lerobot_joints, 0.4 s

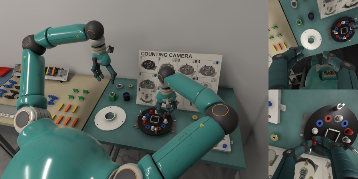R joints 127 59 -87 98 -76 84 117, 524 -111 67, 0 -1 -100, -62 78 -1, 4, tips 0 -10 145, 12 11 147, -12 11 146. L joints 153 71 -86 107 -53 99 -20, 416 141 261, 0 0 -100, 0 -100 0, 52, tips 0 35 146, 12 -34 147, -12 -34 147. Torso joints 359. Base. Camera -59 -406 789, 59 48 -65, 57 -82 -9
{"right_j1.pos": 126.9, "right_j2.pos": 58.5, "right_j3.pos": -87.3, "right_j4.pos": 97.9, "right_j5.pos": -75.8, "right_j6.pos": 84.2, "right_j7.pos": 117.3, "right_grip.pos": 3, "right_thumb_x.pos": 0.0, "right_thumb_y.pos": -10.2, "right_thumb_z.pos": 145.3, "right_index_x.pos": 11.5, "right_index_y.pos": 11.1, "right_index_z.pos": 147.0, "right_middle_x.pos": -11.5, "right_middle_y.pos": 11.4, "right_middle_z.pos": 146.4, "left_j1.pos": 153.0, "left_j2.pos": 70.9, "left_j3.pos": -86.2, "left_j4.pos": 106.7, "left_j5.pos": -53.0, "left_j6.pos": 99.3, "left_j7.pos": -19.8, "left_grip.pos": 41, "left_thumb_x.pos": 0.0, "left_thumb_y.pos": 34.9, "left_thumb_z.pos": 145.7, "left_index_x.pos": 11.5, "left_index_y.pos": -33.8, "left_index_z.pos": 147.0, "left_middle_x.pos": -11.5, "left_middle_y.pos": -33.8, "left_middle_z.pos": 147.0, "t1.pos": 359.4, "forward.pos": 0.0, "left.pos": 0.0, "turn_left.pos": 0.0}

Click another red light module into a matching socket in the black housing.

{"right_j1.pos": 126.1, "right_j2.pos": 58.0, "right_j3.pos": -87.4, "right_j4.pos": 98.0, "right_j5.pos": -76.4, "right_j6.pos": 83.3, "right_j7.pos": 117.5, "right_grip.pos": 0, "right_thumb_x.pos": 0.0, "right_thumb_y.pos": -1.6, "right_thumb_z.pos": 142.0, "right_index_x.pos": 11.5, "right_index_y.pos": 2.9, "right_index_z.pos": 143.9, "right_middle_x.pos": -11.5, "right_middle_y.pos": 5.2, "right_middle_z.pos": 144.1, "left_j1.pos": 153.0, "left_j2.pos": 70.9, "left_j3.pos": -86.2, "left_j4.pos": 106.7, "left_j5.pos": -53.0, "left_j6.pos": 99.3, "left_j7.pos": -19.8, "left_grip.pos": 41, "left_thumb_x.pos": 0.0, "left_thumb_y.pos": 34.8, "left_thumb_z.pos": 146.0, "left_index_x.pos": 11.5, "left_index_y.pos": -34.2, "left_index_z.pos": 147.1, "left_middle_x.pos": -11.5, "left_middle_y.pos": -34.2, "left_middle_z.pos": 147.1, "t1.pos": 359.4, "forward.pos": 0.0, "left.pos": 0.0, "turn_left.pos": 0.0}
